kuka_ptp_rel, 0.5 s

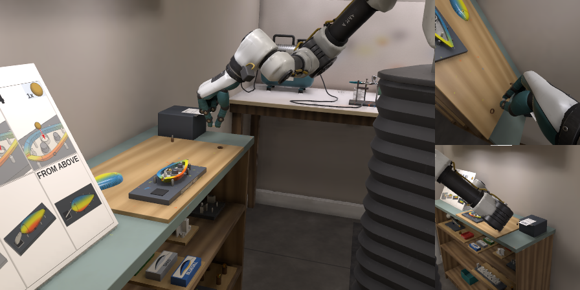R joints -18 48 122 5 -91 63, 333 -473 86, -18 -17 -97, 69 -73 0, 0, tips 16 34 125, 17 52 126, 7 44 66, -10 41 59, -21 41 53. Torso joints 422. Base. Camera 1064 352 352, -65 -71 -28, -75 67 3

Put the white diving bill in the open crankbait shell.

PTP_REL {A1 -0.38, A2 0.65, A3 -0.03, A4 0.48, A5 0.35, A6 0.56}
SET_base({forward -7.1, left -49.6, turn_left 9.94})
